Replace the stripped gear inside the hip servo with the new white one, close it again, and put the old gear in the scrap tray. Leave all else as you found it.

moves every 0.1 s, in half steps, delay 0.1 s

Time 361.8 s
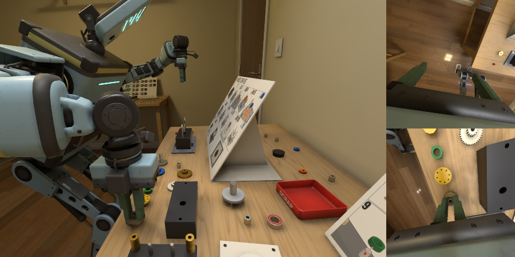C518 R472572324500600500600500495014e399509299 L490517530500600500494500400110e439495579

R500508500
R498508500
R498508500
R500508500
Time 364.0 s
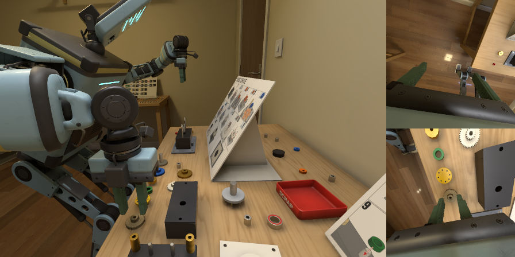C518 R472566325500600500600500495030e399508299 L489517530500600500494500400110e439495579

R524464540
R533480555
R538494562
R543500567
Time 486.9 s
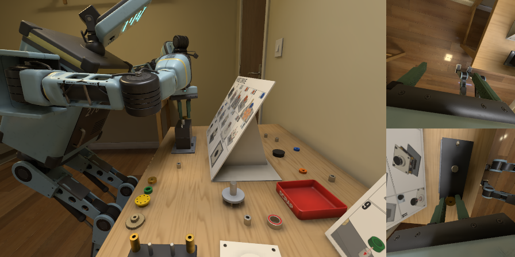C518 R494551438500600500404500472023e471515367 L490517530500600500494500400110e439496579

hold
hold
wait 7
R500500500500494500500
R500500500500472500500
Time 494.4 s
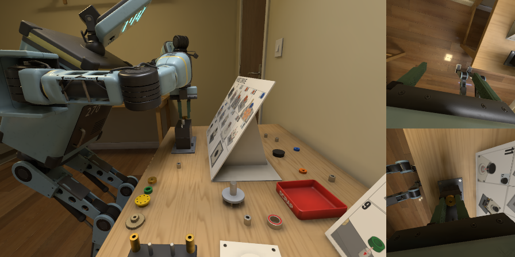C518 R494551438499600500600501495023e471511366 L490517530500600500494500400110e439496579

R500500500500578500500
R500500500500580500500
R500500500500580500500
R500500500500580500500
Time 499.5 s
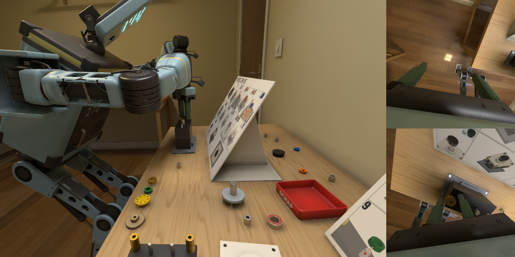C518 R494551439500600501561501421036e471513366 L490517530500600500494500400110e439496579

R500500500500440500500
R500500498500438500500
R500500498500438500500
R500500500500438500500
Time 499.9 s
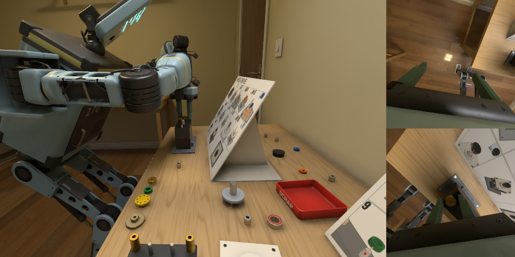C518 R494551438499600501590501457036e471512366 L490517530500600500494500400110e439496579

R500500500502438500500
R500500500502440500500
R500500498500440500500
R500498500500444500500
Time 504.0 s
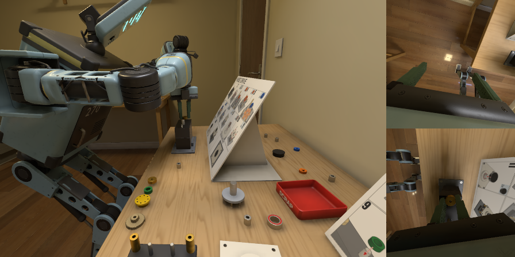C518 R494551438499600501599501517023e471512366 L490517530500600500494500400110e439496579

R500500500500580500500
R500500500500580500500
R500500500500580500500
R500500500500580500500
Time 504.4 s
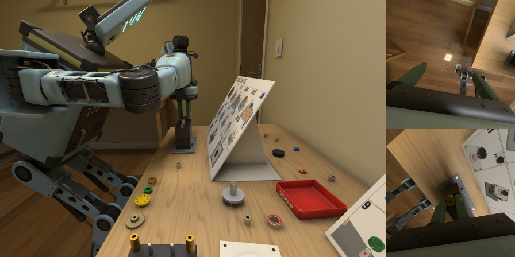C518 R494551438500600501591501459023e471512366 L490517530500600500494500400110e439496579

R500500500500578500500
R500500500500578500500
R498500500500580500500
R498500500500580500500
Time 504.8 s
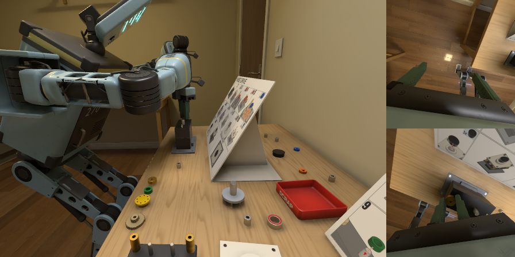C518 R494551438500600501552501415023e471513366 L490517530500600500494500400110e439496579

R498500500500578500500
R500500500500578502500
R500500500500580502500
R500500500500580500500
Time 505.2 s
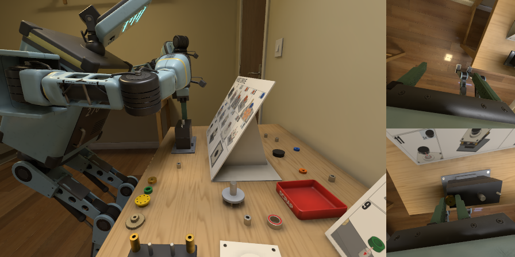C518 R494551438501600501495501400023e471514366 L490517530500600500494500400110e439496579

R500500500500580500500
R500500500500578500500
R500500500500578500500
R500500500500580500500
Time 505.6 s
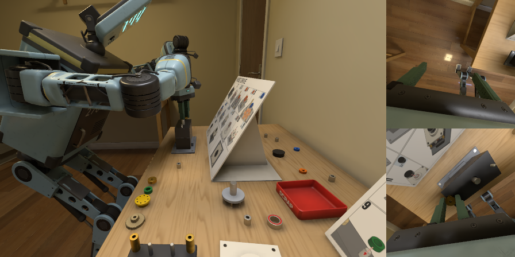C518 R494551438501600500434501425023e471516367 L490517530500600500494500400110e439496579

R500500500500580500500
R500500500500572500500
R500500500500544500500
hold
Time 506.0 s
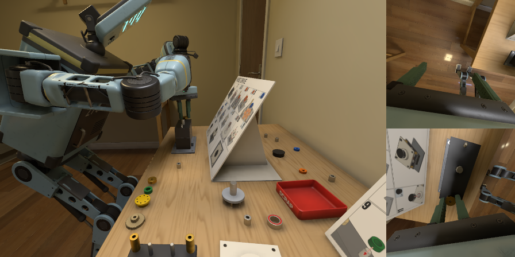C518 R494551438501600500406501466023e471517368 L490517530500600500494500400110e439496579

hold
R500500500500500500515
R500500500500500500513
hold
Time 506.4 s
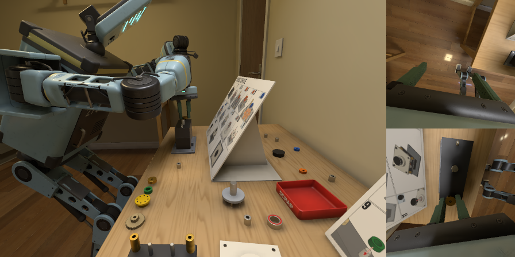C518 R494551438501600500404501472032e471517368 L490517530500600500494500400110e439496579

hold
hold
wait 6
R500500500500494500500
R500500500500472500500
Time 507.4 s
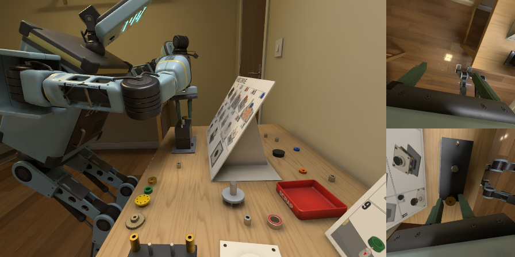C518 R494551438501600500404501472036e471517368 L490517530500600500494500400110e439496579

R500500500500450500500
R500500500500440500500
R500500500500438500500
R500500500500438500500
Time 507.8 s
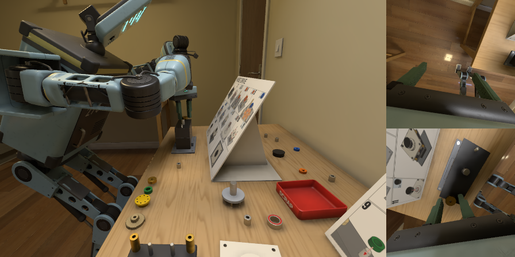C518 R494551438501600500421501439036e471516367 L490517530500600500494500400110e439496579

R500500500500438500500
R500500500500438500500
R500500500500438500500
R500500500500440500500
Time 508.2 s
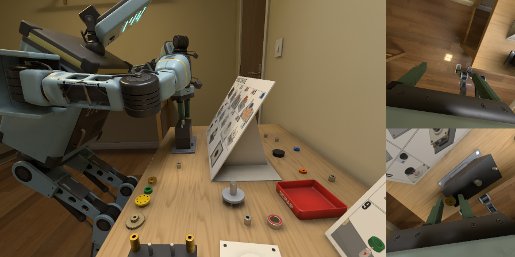C518 R494551438501600501457501410036e471515367 L490517530500600500494500400110e439496579

R500500500500440500500
R500500500500438500500
R500500500500438500500
R500500500500440500500
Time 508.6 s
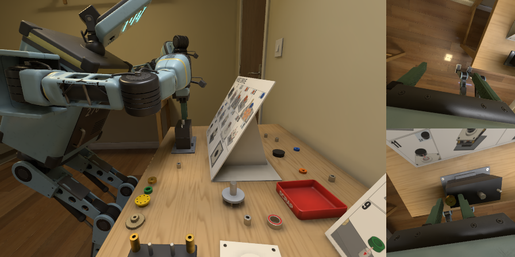C518 R494551438500600501502501400036e471514366 L490517530500600500494500400110e439496579

R500500500500440500500
R500500500500438500500
R500500500502438500500
R500500502502438500500
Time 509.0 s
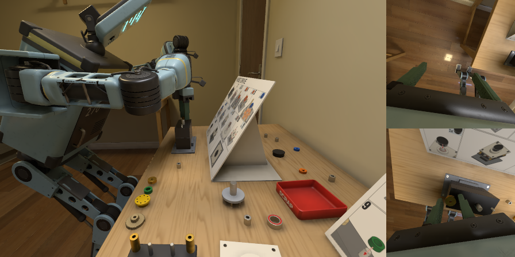C518 R494551438500600501546501411036e471514366 L490517530500600500494500400110e439496579

R500500500500438500500
R500500500500438500500
R500500500500440500500
R500500500500440500500
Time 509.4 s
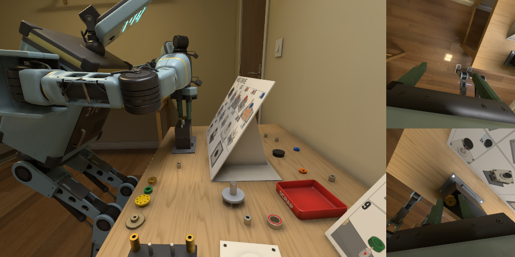C518 R494551438499600501581501442036e471513366 L490517530500600500494500400110e439496579

R500500500500438500500
R500500500500438500500
R500500500500440500500
R498500500500440500500
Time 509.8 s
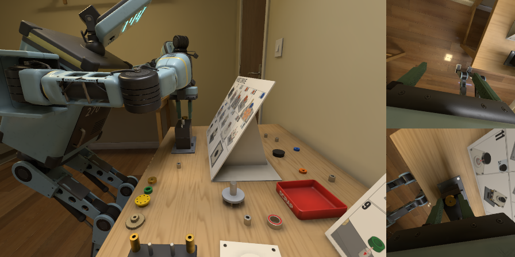C518 R494551438499600501599501484036e471513366 L490517530500600500494500400110e439496579

R498500500500438500500
R500500500500444500500
R500500498500466500500
hold
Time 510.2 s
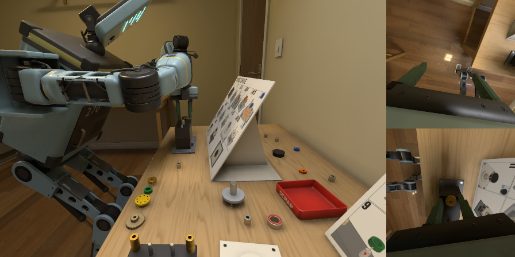C518 R494551438499600500597501526036e471512366 L490517530500600500494500400110e439496579

hold
R502500500
hold
hold
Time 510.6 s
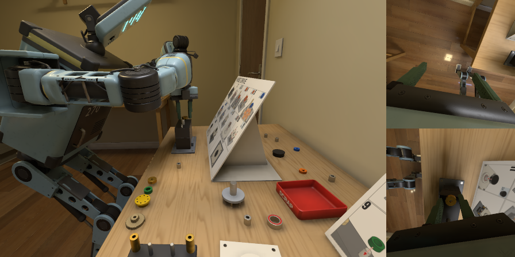C518 R494551438499600500596501528036e471512366 L490517530500600500494500400110e439496579

hold
R500500502500500500495
hold
R500500500500500500495
hold
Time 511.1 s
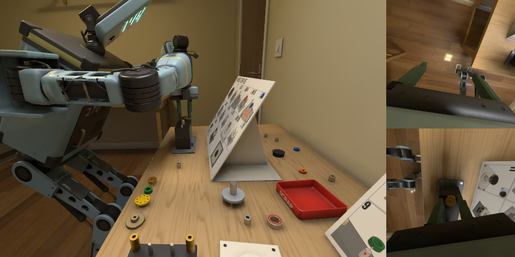C518 R494551438499600500596501528027e471512366 L490517530500600500494500400110e439496579

R500498500500500500495
hold
R500500500500500500495
hold
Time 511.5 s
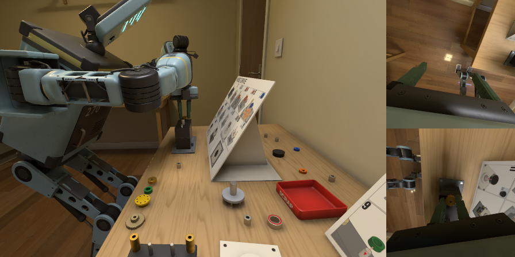C518 R494551438499600500596501528024e471512366 L490517530500600500494500400110e439496579

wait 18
R500500500500508500500
R500500500500536500500
R500500500500564500500
R500500500500578500500
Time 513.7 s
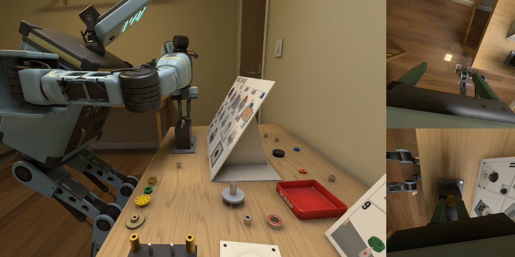C518 R494551438499600501600501510023e471512366 L490517530500600500494500400110e439496579

R500500500500580500500
R500500500500580500500
R500500500500580500500
R500500500500578500500
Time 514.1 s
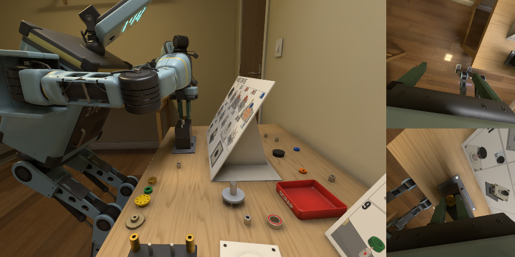C518 R494551438499600501591501459023e471513366 L490517530500600500494500400110e439496579

R500500500500578500500
R500500500500580500500
R500500500500580500500
R500500500500580500500
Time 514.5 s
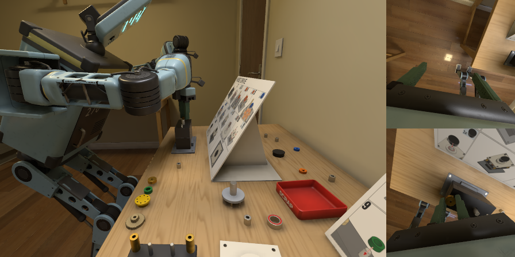C518 R494551438500600502552501415023e471514366 L489517530500600500494500400110e439496579

R500500500500580500500
R500500500500578500500
R500500500500578500500
R500500500500580500500
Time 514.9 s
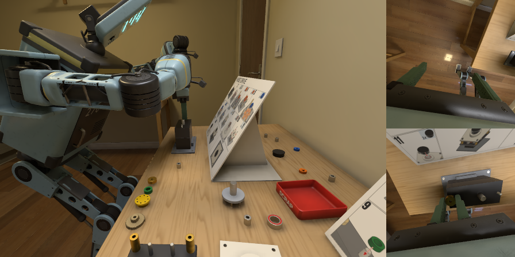C518 R494551438501600501495501400023e471515366 L490517530500600500494500400110e439496579

R500500500500580500500
R500500500500580500500
R500500500500580500500
R500500500500578502500
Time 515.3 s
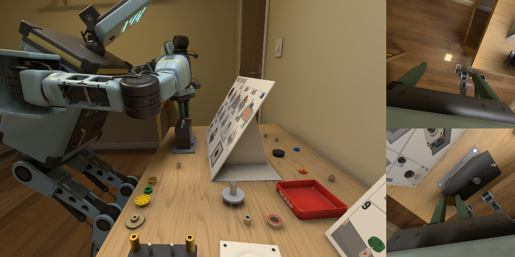C518 R494551438501600501439501420023e471516367 L490517530500600500494500400110e439496579

R500500500500578502500
R500500500500572500500
R500500500500544500500
hold
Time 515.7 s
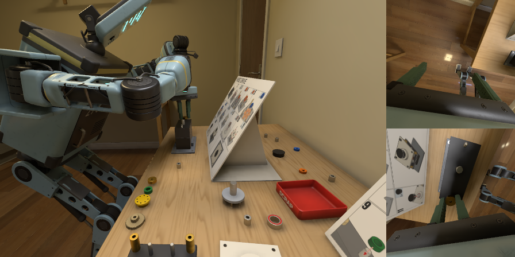C518 R494551438501600500406501466023e471517368 L490517530500600500494500400110e439496579

hold
R500500500500500500514
R500500500500500500513
hold
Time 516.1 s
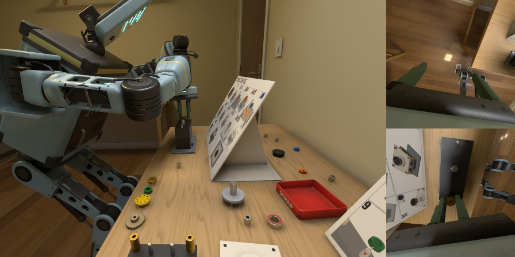C518 R494551438501600500404501473032e471518368 L490517530500600500494500400110e439496579

hold
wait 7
R500500500500500500495
hold
R500500500500500500495
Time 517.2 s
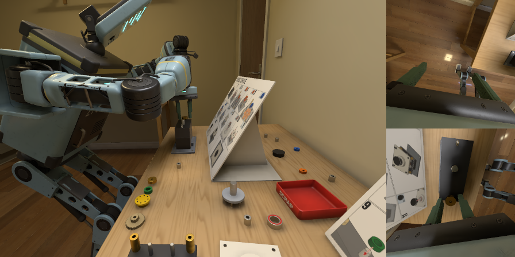C518 R494551438501600500404501472031e471518368 L490517530500600500494500400110e439496579

hold
R500500500500500500495
hold
R500500500500500500495
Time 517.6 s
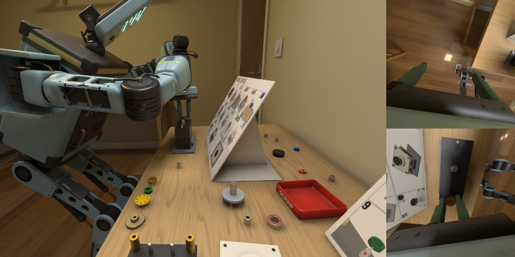C518 R494551438501600500404501472024e471518368 L490517530500600500494500400110e439496579

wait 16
R500500500500500500515
R500500500500500500513
hold
hold
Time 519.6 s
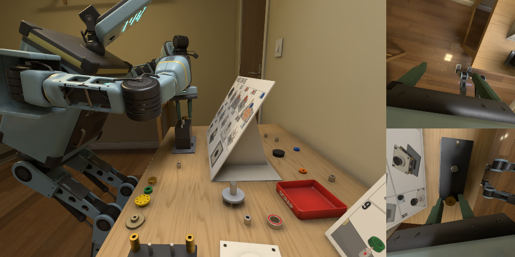C518 R494551438501600500404501472036e471518368 L490517530500600500494500400110e439496579

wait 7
R500500500500494500500
R500500500500472500500
R500500500500450500500
R500500500500440500500
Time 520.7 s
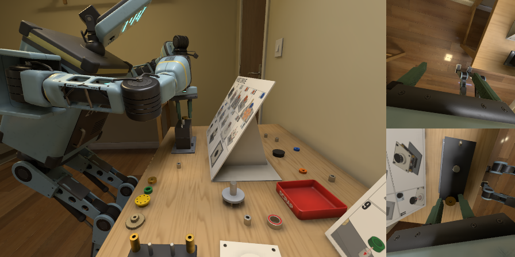C518 R494551438501600500407501464036e471517368 L490517530500600500494500400110e439496579

R500500500498438500500
R500500500498438500500
R500500500500438500500
R500500500500438500500
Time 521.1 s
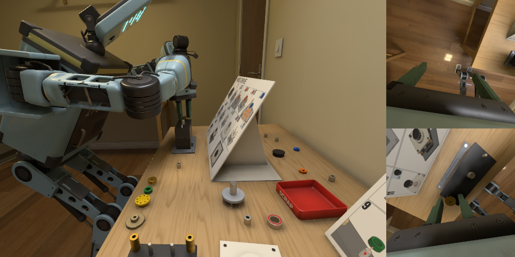C518 R494551438501600500433500426036e471516368 L490517530500600500494500400110e439496579

R500500500500440500500
R500500500500440500500
R500500500500438500500
R500500500500438500500
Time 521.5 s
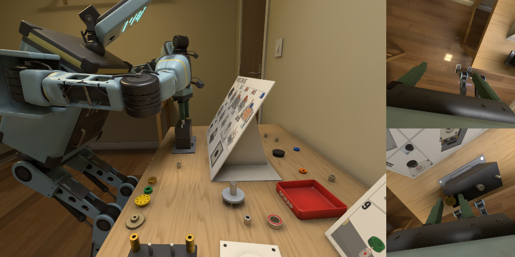C518 R494551438501600500473500404036e471515367 L490517530500600500494500400110e439496579

R500500500498438500500
R500500500498438500500
R500500500500440500500
R502500500500440500500
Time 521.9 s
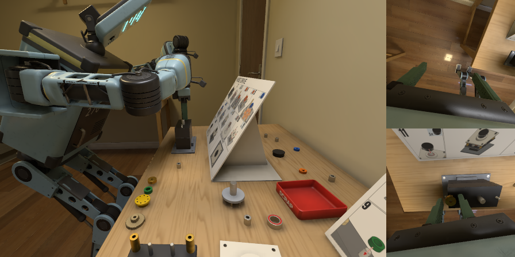C518 R494551438501600499519499402036e471514367 L490517530500600500494500400110e439496579

R500500500500438500500
R500500500500438500500
R500500500500438500500
R500500500500440500500
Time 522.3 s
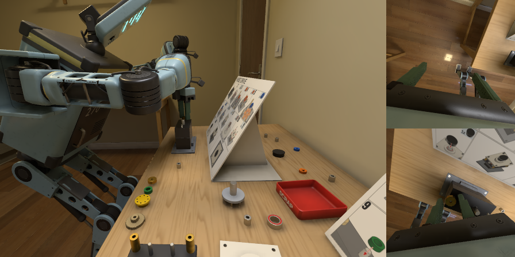C518 R494551438501600500561499421036e471513367 L490517530500600500494500400110e439496579

R498500500500440500500
R498500500500438500500
R500500500498438500500
R502500500498438500500
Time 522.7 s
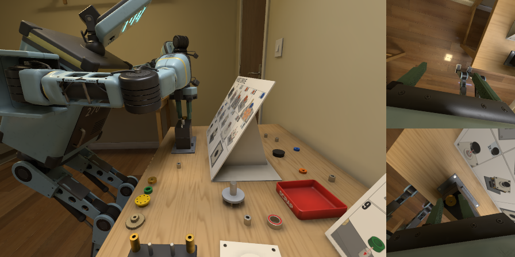C518 R494551438501600500590499457036e471513366 L490517530500600500494500400110e439496579

R500500500500438500500
R500500500500440500500
R500500500500440500500
R500498500500444500500
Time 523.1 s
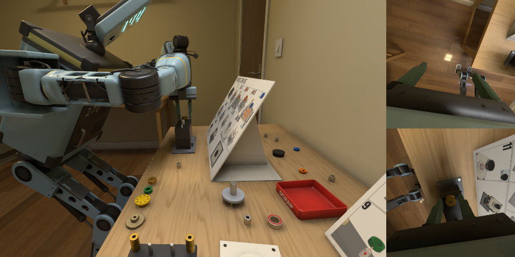C518 R494551438501600500600499502036e471512366 L490517530500600500494500400110e439496579

R500498500500466500500
R500500500
hold
hold
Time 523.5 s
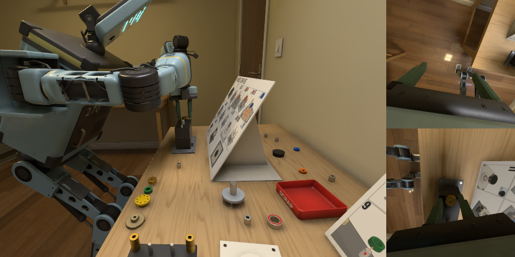C518 R494551438501600500596499528036e471512366 L490517530500600500494500400110e439496579

hold
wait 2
R500500500500500500495
hold
R500500500500500500495
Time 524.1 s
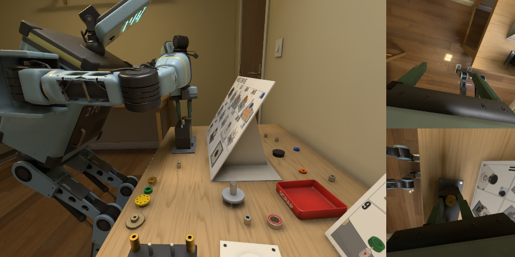C518 R494551438501600500596499528031e471512366 L490517530500600500494500400110e439496579

R500500500500500500495
R500500500500500500495
R500500500500500500495
R500500500500500500495
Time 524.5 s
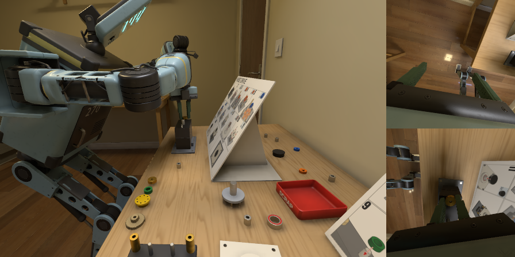C518 R494551438501600500596499528024e471512366 L490517530500600500494500400110e439496579

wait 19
R500500500500504500500
R500500500500514500500
R500500500500524500500
R500500500500530500500
